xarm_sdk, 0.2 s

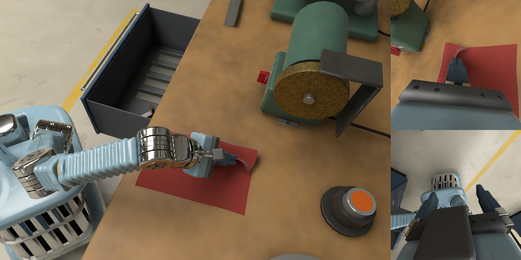R 425 -202 941, 0 0 -100, 0 -100 0, 94. L 490 620 923, 15 78 -60, 64 -54 -54, 2. Camera 733 368 1574, -46 28 -84, 45 89 4
right.set_servo_cartesian([424.8, -202.5, 940.9, 180.0, 0.1, 0.0])
right.set_gripper_position(850)
left.set_servo_cartesian([489.9, 619.9, 922.7, -138.0, -35.7, 22.0])
left.set_gripper_position(18)

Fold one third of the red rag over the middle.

right.set_servo_cartesian([424.7, -202.6, 940.8, 180.0, 0.0, 0.0])
left.set_servo_cartesian([466.1, 641.2, 915.9, -135.3, -34.5, 20.4])
left.set_gripper_position(0)
